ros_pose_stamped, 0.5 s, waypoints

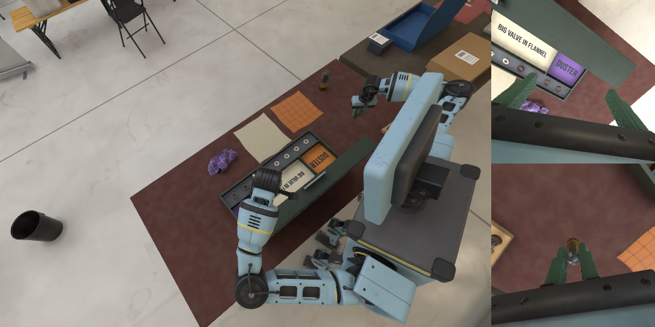R 268 -571 972, 0 0 -100, 84 54 -1, 20. L 397 170 1201, 0 0 -100, 0 100 0, 110. Base. Camera 265 395 2036, 31 -34 -89, -84 -54 -9
right_pose: {position: {x: 0.2683, y: -0.5714, z: 0.9717}, orientation: {x: -0.482, y: -0.876, z: 0.003, w: 0.001}}
right_gripper: {position: 0.0197}
left_pose: {position: {x: 0.3974, y: 0.1701, z: 1.2011}, orientation: {x: -0.001, y: 1.000, z: 0.000, w: 0.000}}
left_gripper: {position: 0.1100}
base: {forward: 0.0000, left: 0.0000, turn_left: 0.000}

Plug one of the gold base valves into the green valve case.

right_pose: {position: {x: 0.3903, y: -0.4583, z: 0.9530}, orientation: {x: -0.272, y: -0.962, z: 0.001, w: 0.002}}
right_gripper: {position: 0.0150}
left_pose: {position: {x: 0.3973, y: 0.1702, z: 1.2013}, orientation: {x: -0.001, y: 1.000, z: -0.001, w: 0.000}}
base: {forward: -0.0001, left: 0.0000, turn_left: 0.000}
